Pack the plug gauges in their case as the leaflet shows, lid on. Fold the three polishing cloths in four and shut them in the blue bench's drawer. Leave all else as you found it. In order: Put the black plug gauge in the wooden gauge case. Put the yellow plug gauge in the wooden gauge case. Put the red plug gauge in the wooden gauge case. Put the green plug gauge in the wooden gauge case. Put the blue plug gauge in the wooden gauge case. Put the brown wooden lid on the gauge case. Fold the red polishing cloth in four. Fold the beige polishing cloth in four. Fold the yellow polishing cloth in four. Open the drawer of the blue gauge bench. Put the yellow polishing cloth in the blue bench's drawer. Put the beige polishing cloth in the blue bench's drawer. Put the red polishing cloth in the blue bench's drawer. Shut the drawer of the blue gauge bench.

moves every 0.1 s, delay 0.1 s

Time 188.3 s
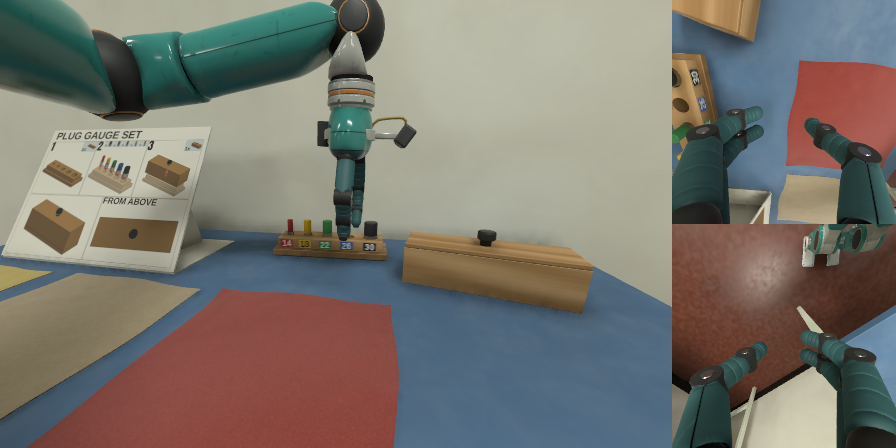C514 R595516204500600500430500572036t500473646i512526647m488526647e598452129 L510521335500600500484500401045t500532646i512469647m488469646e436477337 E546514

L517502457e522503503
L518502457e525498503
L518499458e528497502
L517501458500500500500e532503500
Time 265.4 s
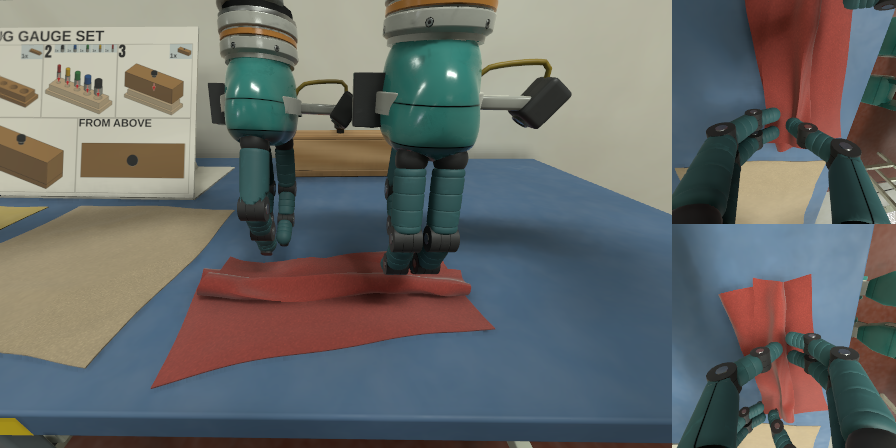C529 R516533293500600501500501400000t500492642i512508644m488509644e591480285 L488533305500598480500480402005t500510644i512488646m488489646e420482286 E500529

R500516487t500496503i500503502m500502502 L500511500t500501501i500501501m500500501
R500515493t500500501i500499500m500499500 L500510500t500499500i500501500m500501500
R500511498t500498501i500501500m500501500 L500507500t500503501i500499501m500499501
R500507500m500500501 L500504500t500502501
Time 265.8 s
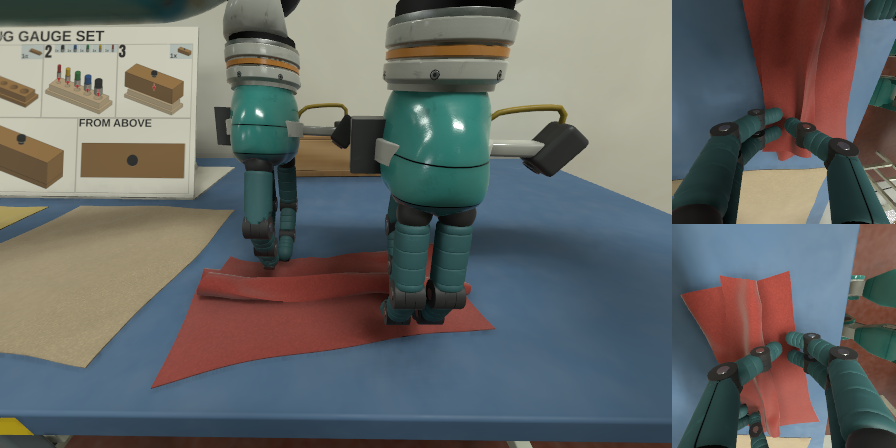C529 R516539288500600500500500400004t500489645i512510646m488511646e591484284 L488538305500598480500480402003t500510645i512490646m488490646e420484286 E500529

Rm500500501
R500500500
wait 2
R500501500
R500502500
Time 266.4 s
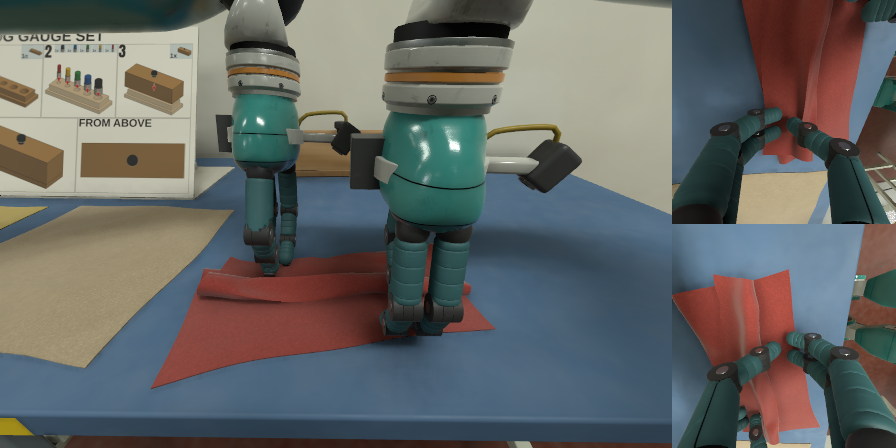C529 R516541288500600500500500400006t500488645i512511646m488511647e591485284 L488538305500598480500480402005t500512646i512490646m488489647e420485286 E500529

R500503500
R500502500
R500502500
R500503500
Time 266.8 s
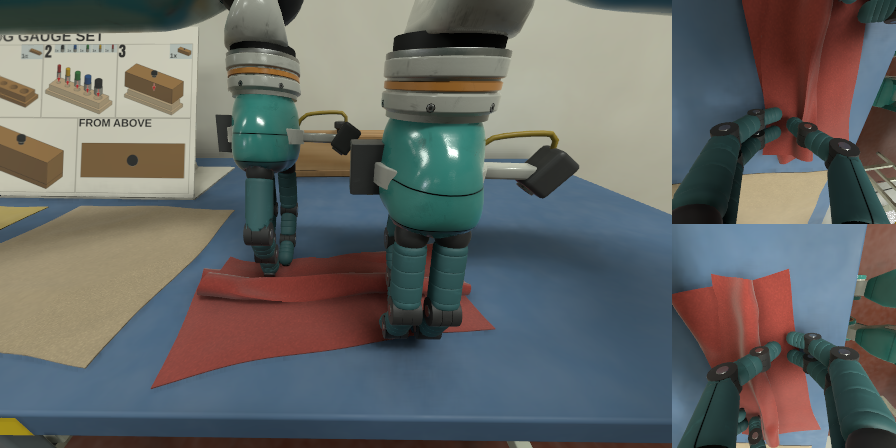C529 R516541288500600500500500400006t500488645i512511646m488511647e591485284 L488538305500598480500480402005t500512646i512490646m488489647e420485286 E500529

R500503500
hold
Ri500500501
hold
Rt500501500m500501500
hold
Rt500501501m500502501
R500503501
Ri500501501
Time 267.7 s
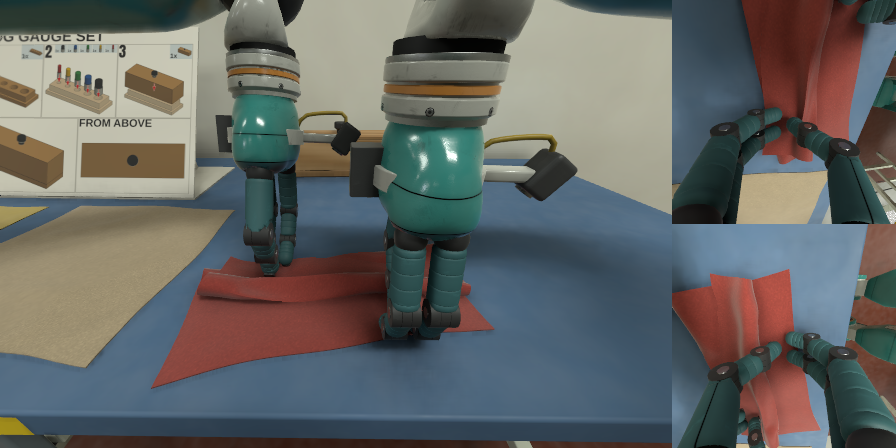C529 R516542288500600500500500400004t500490646i512510646m488510646e591485284 L488538305500598480500480402005t500512646i512490646m488489647e420485286 E500529

R501503500t500499500 L500501501
Ri500501501
R500502500 L500501500
Rt500499500 L500501500
L500501500
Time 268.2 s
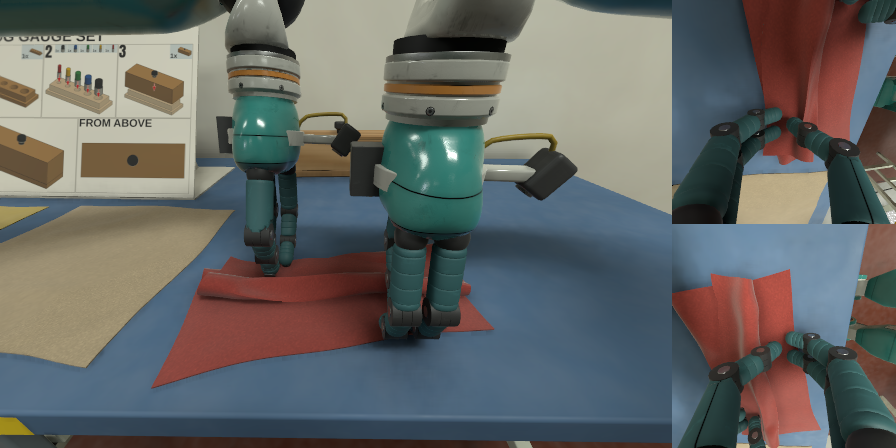C529 R516542288500600500500500400004t500489645i512510647m488510647e591485284 L488539305500598480500480402005t500512646i512490646m488489647e420485286 E500529

Ri500502501 L500501501
L500501508
L499501515499500500500
L499500518
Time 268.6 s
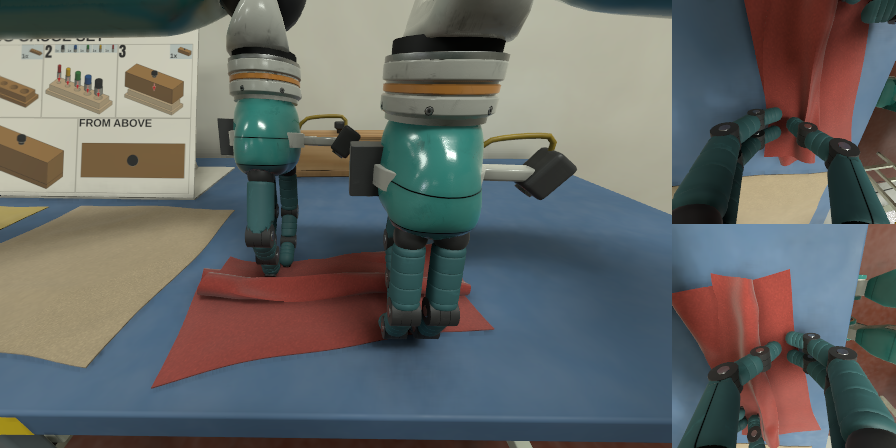C529 R516542288500600500500500400005t500488645i512510647m488510647e591485284 L488539307500598480500480402005t500512646i512490646m488489647e421485286 E500529

L499500518
Rm500502501 L500501518
L499501518
Ri500503501 L499501518
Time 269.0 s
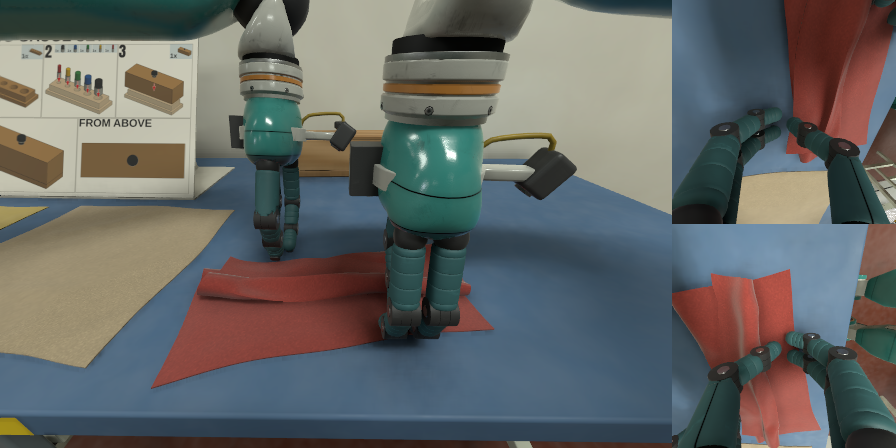C529 R516542288500600500500500400005t500488645i512510647m488510647e591485284 L488540315500598479500479402005t500512646i512490646m488489647e425484287 E500529

L499501518
L500501518
L499500518
L499500517
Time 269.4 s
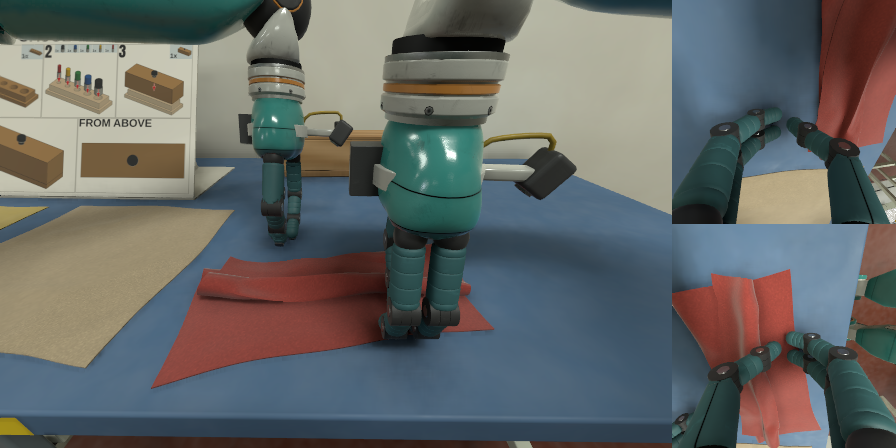C529 R516542288500600500500500400005t500488645i512510647m488511647e591485284 L487540323501598479500479402005t500512646i512490646m488489647e429483288 E500529

L499501518
L499501518
L499501518
L499501518
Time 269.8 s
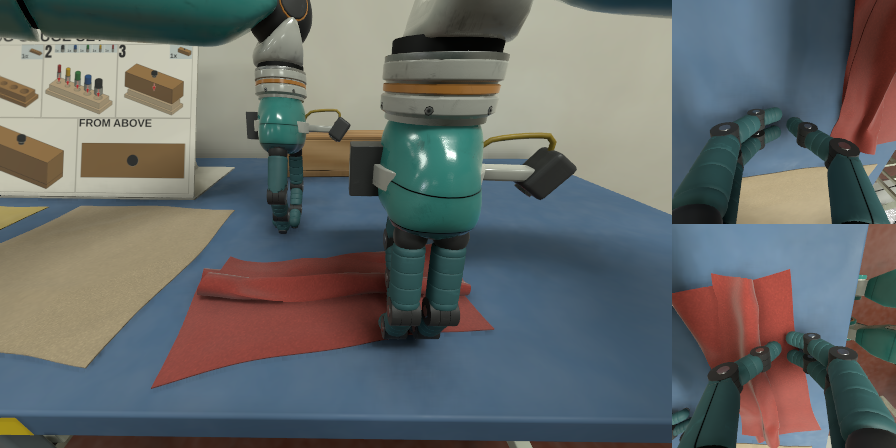C529 R516542288500600500500500400005t500488645i512510647m488511647e591485284 L487540330501598479500479402005t500512646i512490646m488489647e435482290 E500529

L500501518
L499500518
Rm500502500 L499500518i500498501
L499500518
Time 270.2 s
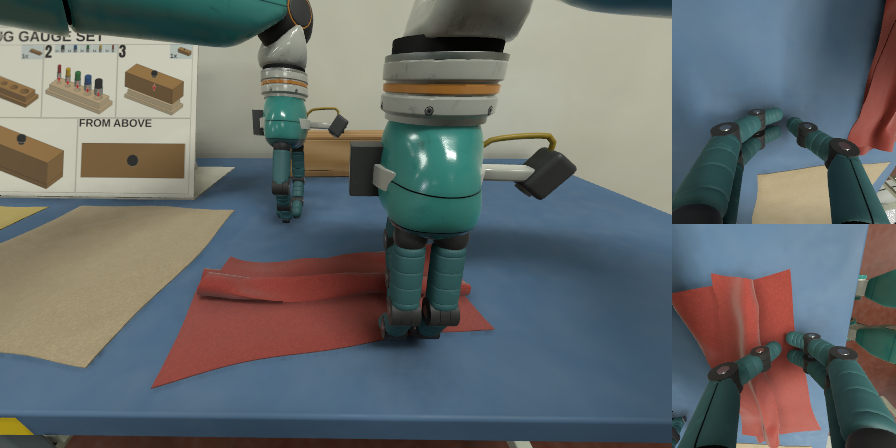C529 R516542288500600500500500400005t500488645i512510647m488511647e591485284 L486541338501598479500479402004t500512646i512491646m488490647e443480290 E500529

Ri500503501 L500500517
L500500511
R501503500m500501501
hold
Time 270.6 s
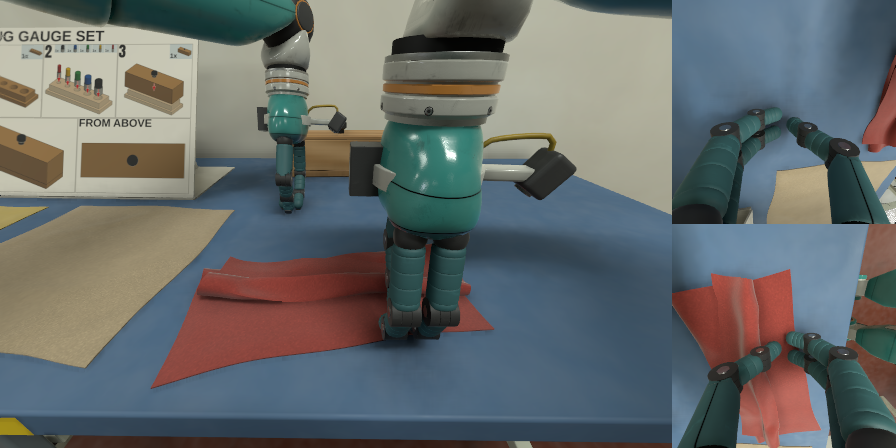C529 R516542288500600500500500400005t500488645i512511646m488511646e591485284 L486541344501598479500479402005t500512646i512490647m488490647e450478290 E500529

hold
L500496495
L500491488500499501500
R500502500m500501501 L500490479
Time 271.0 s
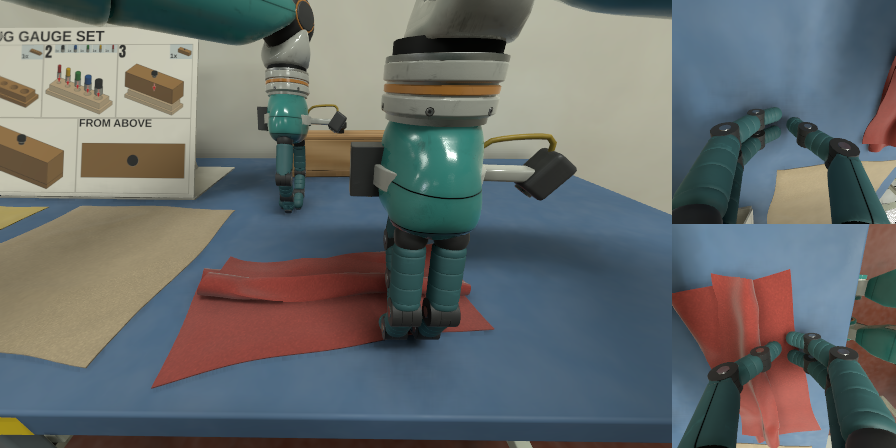C529 R516542288500600500500500400005t500489645i512511646m488511646e591485284 L486539342500598480500480402005t500512646i512489647m488490647e445478291 E500529

L500492471
L501494464i500501500
L503495459
L504497456e473505495
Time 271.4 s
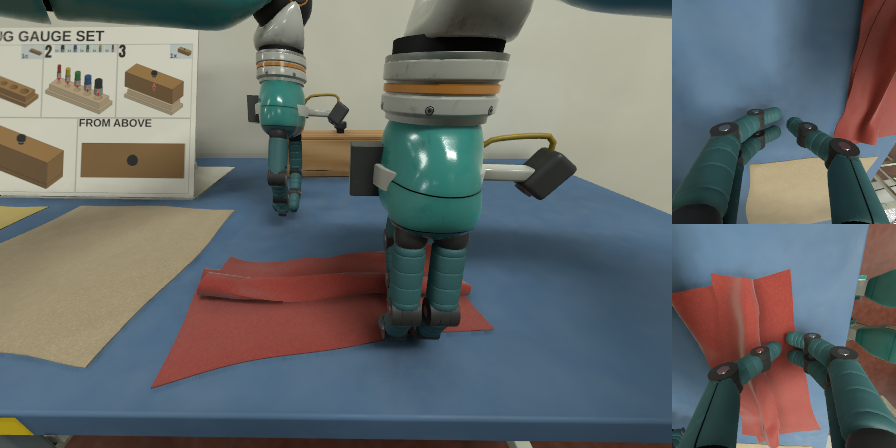C529 R516542288500600500500500400005t500488645i512511646m488511647e591485284 L487536329500598480501480402005t500512646i512489647m488490647e431481289 E500529

L503498456
L502502461
L502505467
L501508475
